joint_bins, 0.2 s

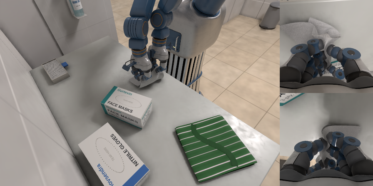R joints -40 87 -27 47 17 56 116, 548 180 73, 2 9 -100, 0 -100 -9, 0, tips 0 -9 112, 16 9 114, -16 9 115. L joints 3 45 1 118 -85 25 -13, 464 181 70, 21 8 -97, -2 100 8, 0, tips 0 12 112, 15 -12 114, -16 -8 114. Torso joints 304. Camera 855 579 537, -38 -54 -75, -76 64 -8

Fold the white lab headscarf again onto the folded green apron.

128 137 137 112 137 120 136 0 128 129 128 128 128 128 128 128 128 129 127 114 131 104 133 139 0 128 128 128 128 128 128 128 128 128 128
